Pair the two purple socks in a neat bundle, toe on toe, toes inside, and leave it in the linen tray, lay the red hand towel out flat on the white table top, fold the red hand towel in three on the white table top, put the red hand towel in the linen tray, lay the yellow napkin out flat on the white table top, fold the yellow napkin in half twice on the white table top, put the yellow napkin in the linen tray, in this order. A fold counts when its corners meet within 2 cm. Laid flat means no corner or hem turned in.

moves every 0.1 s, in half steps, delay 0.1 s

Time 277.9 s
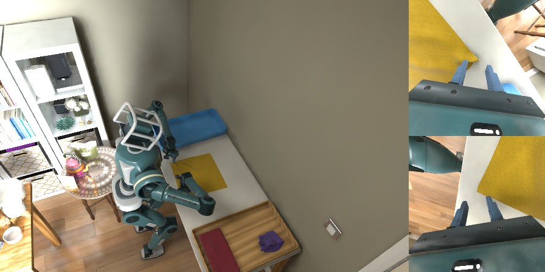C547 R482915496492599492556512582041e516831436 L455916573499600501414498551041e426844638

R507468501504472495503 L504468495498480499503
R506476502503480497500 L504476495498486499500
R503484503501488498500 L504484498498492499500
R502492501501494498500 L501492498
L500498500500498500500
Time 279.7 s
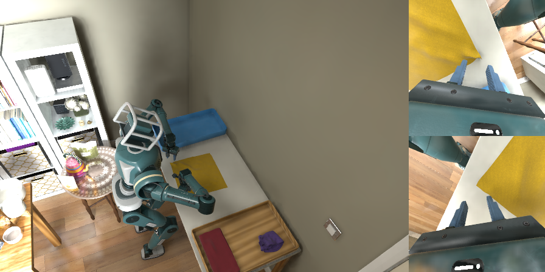C547 R484907496497600494537507593044e516826435 L457908572501600499407501536044e426842639

L510506501500500500488
L517510501
L521514502500500500489
L525518505
L526522506500500500488
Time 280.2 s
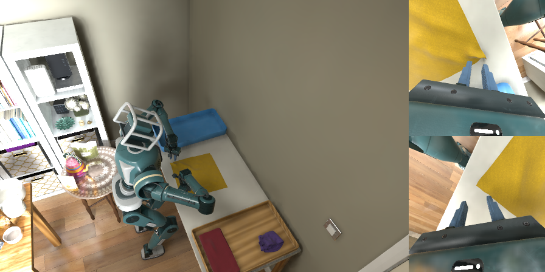C547 R484907496497600494537507593044e516826435 L461911572501600499407501536021e427843638

L526524504
L524526502501500498496
L519524503
L512522502
L500522500
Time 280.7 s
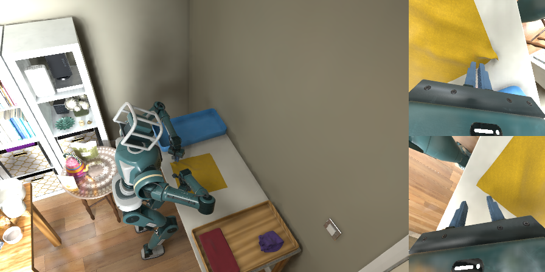C547 R484907496497600494537507593044e516826435 L467917573501600500407501536007e430845637

L493522499498500499493e497504500
L487520500
L483514499
L481508497
L483504496
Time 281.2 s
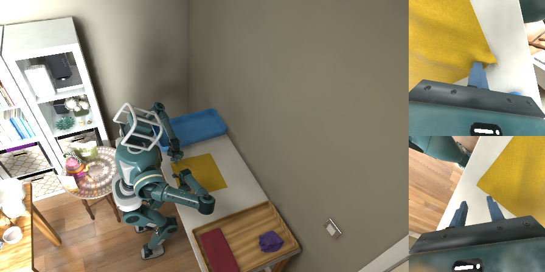C547 R484907496497600494537507593044e516826435 L464922573502600499407502536000e429847637

L483502496
L480502496
L481500497
L483500496
L484500494
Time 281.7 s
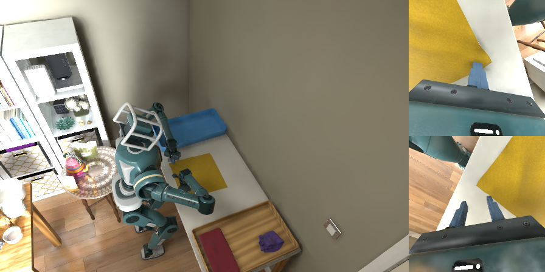C547 R484907496497600494537507593044e516826435 L459922572502600499407502536000e427848637

L485500496
L487500497
L488502498
L492502501
L494504500
